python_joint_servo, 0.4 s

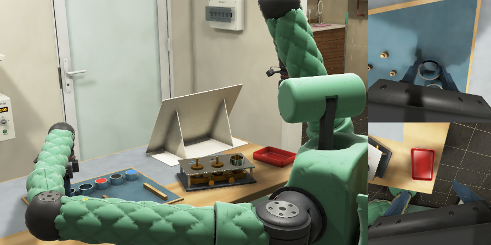R joints 163 -15 119 128 27 59 -79, 398 -557 215, 1 0 -100, 9 -100 0, 110. L joints 96 34 -89 84 94 -95 98, 891 160 25, 0 0 -100, 74 -68 0, 50. Torso joints 459. Camera -335 1214 737, 55 -79 -29, -83 -56 -3
right.servo_j([2.839, -0.264, 2.075, 2.230, 0.472, 1.035, -1.386])
right.gripper.move(0.110)
left.servo_j([1.671, 0.599, -1.549, 1.472, 1.639, -1.653, 1.705])
left.gripper.move(0.050)
torso.move(0.459)

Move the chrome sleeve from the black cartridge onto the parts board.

left.servo_j([1.668, 0.598, -1.549, 1.472, 1.638, -1.652, 1.707])
left.gripper.move(0.040)
